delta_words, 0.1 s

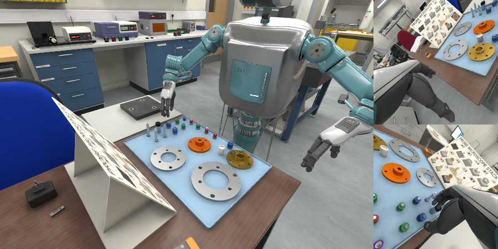R -72 421 780, 0 100 0, -31 0 -95, 46, tips 15 16 124, 24 77 125, 7 78 126. L 396 361 402, 0 100 0, 92 0 39, 96, tips 15 12 123, 21 -106 124, 4 -106 125. Base. Camera 514, 2 53 85, 100 -3 0

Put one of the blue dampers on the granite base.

R left 1 down 1 near 1 ccw 1 open 1t500500500i500500500m500500500 L right 0
